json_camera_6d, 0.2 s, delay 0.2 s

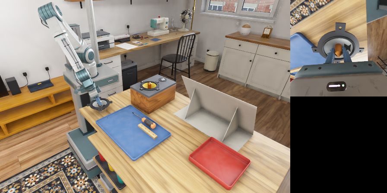R -297 41 1177, 29 74 60, -37 -50 79, 25. Base. Camera 718, 0 -85 -53
{"arm": {"position": [-0.297, 0.041, 1.177], "rotation": [-0.884, 0.449, -0.131, -0.368, -0.495, 0.787], "gripper": 0.025}, "base": [0.000, 0.000, 0.000]}

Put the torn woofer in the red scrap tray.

{"arm": {"position": [-0.297, 0.007, 1.155], "rotation": [-0.884, 0.448, -0.131, -0.368, -0.496, 0.787], "gripper": 0.000}, "base": [0.000, 0.000, 0.000]}
